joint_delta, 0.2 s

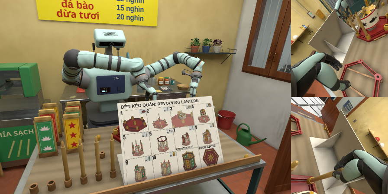R joints 122 29 -88 87 -124 79 -135, 510 100 203, 9 -7 -99, 92 38 6, 4, tips 13 30 104, 18 44 104, 3 50 106. L joints 47 117 -40 108 148 -61 -12, 420 412 186, 0 0 -100, -82 57 0, 40, tips 13 -13 104, 18 -66 105, 4 -66 105. Torso joints 263. Base. Camera 1193 -221 510, -87 37 -33, 39 92 3

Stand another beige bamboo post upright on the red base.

R499498500495501498497496t499510497i500497499m501494498 L500500500500500500500501t500500500i500500500m500499500 B500500500
